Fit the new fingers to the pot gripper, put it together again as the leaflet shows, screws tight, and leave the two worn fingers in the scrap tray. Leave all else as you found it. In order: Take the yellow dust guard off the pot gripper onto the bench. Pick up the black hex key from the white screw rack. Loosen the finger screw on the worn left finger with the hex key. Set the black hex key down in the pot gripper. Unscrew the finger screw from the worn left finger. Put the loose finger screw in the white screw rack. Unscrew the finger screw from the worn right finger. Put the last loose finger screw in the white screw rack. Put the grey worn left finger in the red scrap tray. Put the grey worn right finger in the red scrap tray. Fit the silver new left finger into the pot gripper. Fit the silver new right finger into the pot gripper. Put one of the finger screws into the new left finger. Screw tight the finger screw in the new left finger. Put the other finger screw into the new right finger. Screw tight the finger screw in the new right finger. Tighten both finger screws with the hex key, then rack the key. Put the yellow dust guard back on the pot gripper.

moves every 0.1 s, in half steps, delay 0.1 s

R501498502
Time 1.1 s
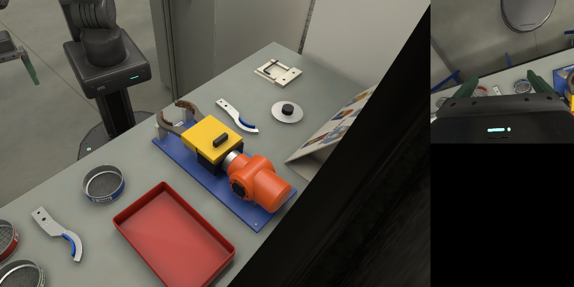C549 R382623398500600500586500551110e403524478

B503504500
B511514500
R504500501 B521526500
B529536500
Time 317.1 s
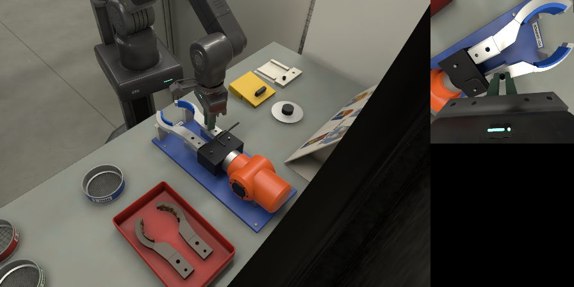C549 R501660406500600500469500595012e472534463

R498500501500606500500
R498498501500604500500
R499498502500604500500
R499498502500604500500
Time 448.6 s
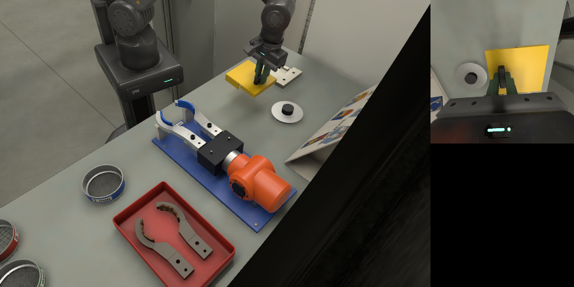C549 R541656451494600507430491570013e488535485

R477466460490500491500
R478470456492502491500
R477478453
R475486451498500499500
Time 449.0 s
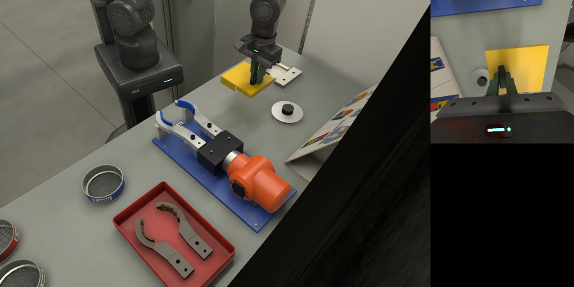C549 R536649442500600501430500571013e480531485

R473492450
R473496450
R473498450
R471498450
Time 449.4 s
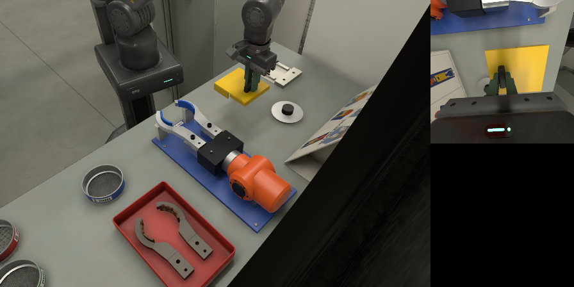C549 R531648431500600501430500571013e478531480

R471496450
R473496450
R473496450
R473496450
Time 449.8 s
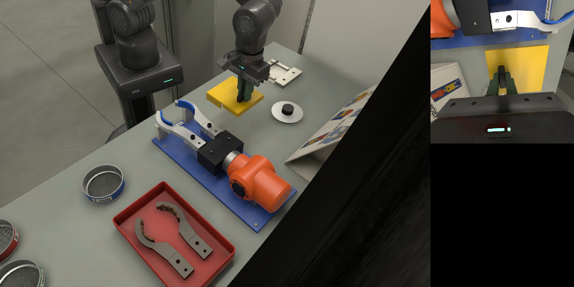C549 R525648420500600501430500571013e477532475

R473496450
R473496450
R471496450
R471496450
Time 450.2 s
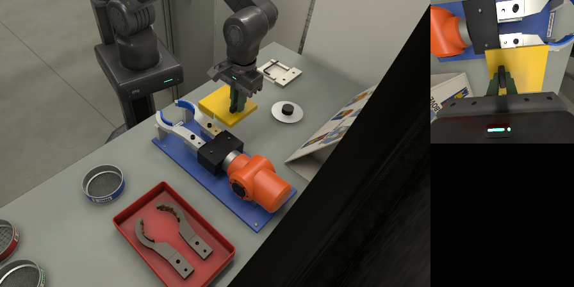C549 R520648409500600501430500571013e476533469

R471498450
R473498450
R473498452
R475496453
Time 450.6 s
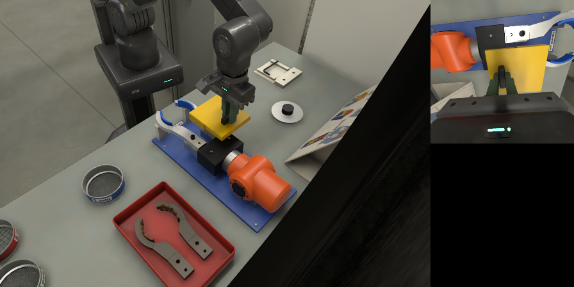C549 R514648398500600501430500571013e475535463

R475500457
R478506462
R483514472
R489518482
